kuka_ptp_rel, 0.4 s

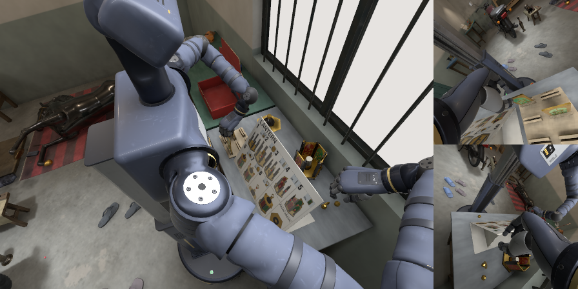R joints 73 54 -77 91 120 -98 -104, 440 -246 1124, -2 7 -100, -79 61 6, 7, tips 15 31 125, 16 62 125, 6 43 74, -10 40 66, -21 39 60. L joints 61 59 -101 116 99 -81 -116, 245 246 959, -7 -1 -100, 98 19 -7, 11, tips 15 -29 125, 15 -65 126, 7 -43 74, -10 -40 66, -21 -39 60. Torso joints 874. Base. Camera 107 -386 1733, 7 60 -79, 95 -29 -14

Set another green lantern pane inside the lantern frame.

R: PTP_REL {A1 0.00, A2 -0.12, A3 -0.02, A4 -0.20, A5 -0.01, A6 -0.05, A7 -0.07}
R: GRIP(7.0)
L: PTP_REL {A1 -1.73, A2 -1.04, A3 -0.38, A4 -2.46, A5 -1.37, A6 1.43, A7 -2.19}
L: GRIP(10.8)
